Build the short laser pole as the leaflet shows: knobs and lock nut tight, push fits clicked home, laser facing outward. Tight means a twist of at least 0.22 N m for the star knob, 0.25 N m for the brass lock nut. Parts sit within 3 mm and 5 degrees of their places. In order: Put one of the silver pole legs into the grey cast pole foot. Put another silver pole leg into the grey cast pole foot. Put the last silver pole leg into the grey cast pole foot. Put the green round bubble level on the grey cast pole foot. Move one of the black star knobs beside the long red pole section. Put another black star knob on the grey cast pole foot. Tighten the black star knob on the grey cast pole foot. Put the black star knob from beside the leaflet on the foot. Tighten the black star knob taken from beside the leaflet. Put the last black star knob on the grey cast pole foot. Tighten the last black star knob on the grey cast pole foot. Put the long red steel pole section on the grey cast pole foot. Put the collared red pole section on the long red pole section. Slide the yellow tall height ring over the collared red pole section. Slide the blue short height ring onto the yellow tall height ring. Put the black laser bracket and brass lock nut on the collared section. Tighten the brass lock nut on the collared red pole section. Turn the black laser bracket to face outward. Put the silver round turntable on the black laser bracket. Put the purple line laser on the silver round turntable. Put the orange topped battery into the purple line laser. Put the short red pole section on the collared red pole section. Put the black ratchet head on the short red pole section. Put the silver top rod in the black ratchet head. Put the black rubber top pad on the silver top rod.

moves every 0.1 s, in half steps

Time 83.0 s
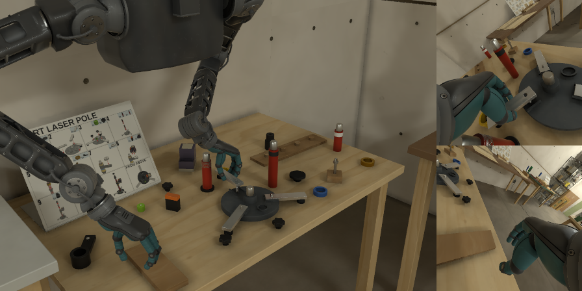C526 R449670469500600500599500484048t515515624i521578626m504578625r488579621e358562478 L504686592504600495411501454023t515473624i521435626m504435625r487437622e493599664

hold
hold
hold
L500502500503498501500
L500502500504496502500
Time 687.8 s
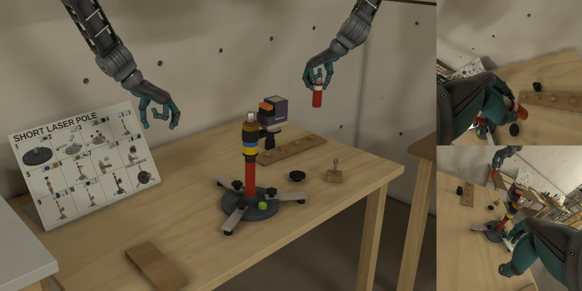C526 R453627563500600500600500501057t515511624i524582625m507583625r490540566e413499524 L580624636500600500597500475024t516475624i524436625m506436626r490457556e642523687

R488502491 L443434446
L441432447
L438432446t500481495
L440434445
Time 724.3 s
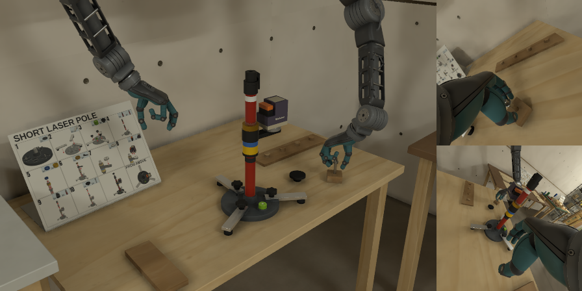C526 R452627562500600500600500501057t515511624i524582625m507583625r490540566e413498524 L595685607500600500582500443031t515476624i523430625m506431625r490460566e616566642

hold
Lt500494500i500504500m500504500
hold
Lt500494500i500504500m500504500
Lt500495500i500504500m500504500
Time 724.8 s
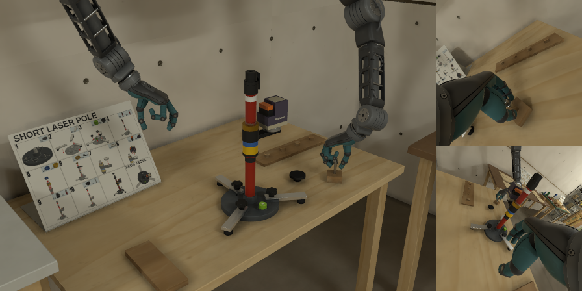C526 R452627562500600500600500501057t515511624i524582625m507583625r490540566e413498524 L595685607500600500582500443020t515470625i524435625m506435625r490460566e616566642

Lt500496500i500504500m500504500
Lt500496500i500504500m500504500
Lt500495500i500504500m500504500
Li500504500m500504500
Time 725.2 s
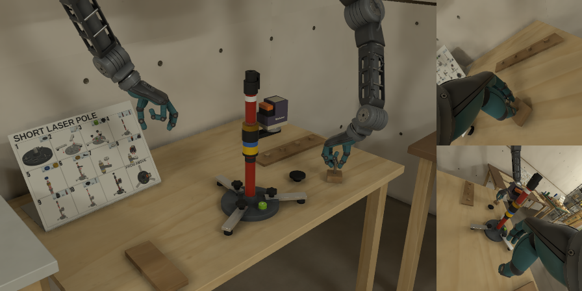C526 R452627562500600500600500501057t515511624i524582625m507583625r490540566e413498524 L595685607500600500582500443009t516464625i524440625m506440625r490460566e616566642

Lt500495500i500505500m500505500
Lt499495500i500505500m500505500
Lt499497500i500505500m500505500
Lt500496498i500502499m500501499
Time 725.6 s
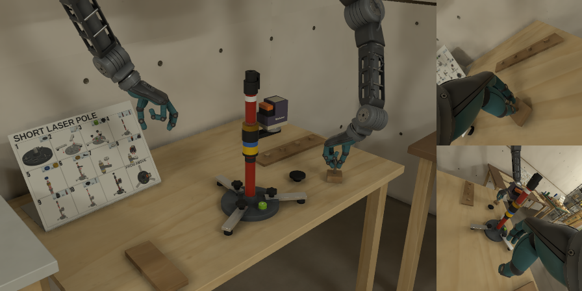C526 R452627562500600500600500501057t515511624i524582625m507583625r490540566e413498524 L595685607500600500582500443003t515463625i524444626m507444626r490460566e616566642

Lt501489496i499504498m499503498r500500498
Lt502482493i498506497m499506496r500500497
Li498508497m499507496r500500497
Li498509497m500507497r500500497
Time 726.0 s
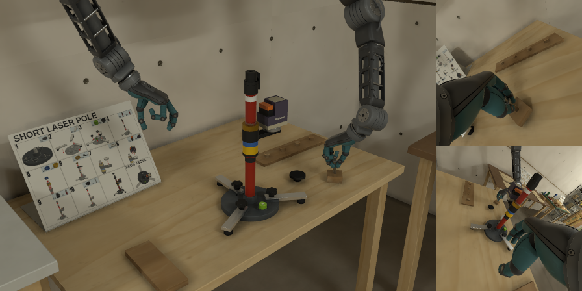C526 R452627562500600500600500501057t515511624i524582625m507583625r490540566e413498524 L595685607500600500582500443000t515458624i524443625m505446624r490460563e616566642

Li498510496m500505498r500500497
Lm500504499r500500497
Lr500500497
hold
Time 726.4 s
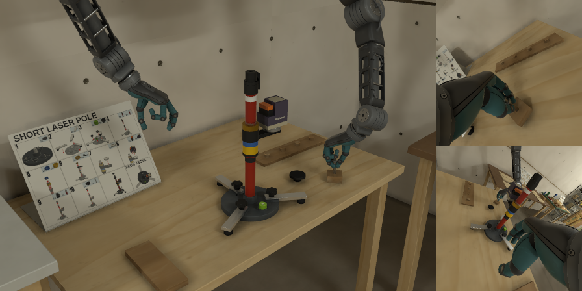C526 R452627562500600500600500501057t515511624i524582625m507583625r490540566e413498524 L595685607500600500582500443000t515458624i524443625m506448624r490460559e616566642

L503498501500500504500r500499497
L504498500501500509500
L506496499502500511500
L504490500501500509500i497510496m500502498r500499499
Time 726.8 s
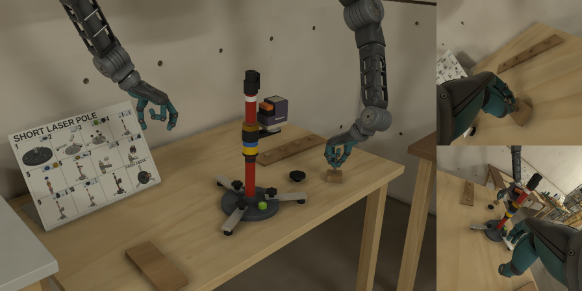C526 R452627562500600500600500501057t515511624i524582625m507583625r490540566e413498524 L596684607494600501582505443000t515458623i524444625m506448624r490459557e615566641

L503484498500500504500
L502482499
L500480500t503487495m500502499r500499499
L498480501
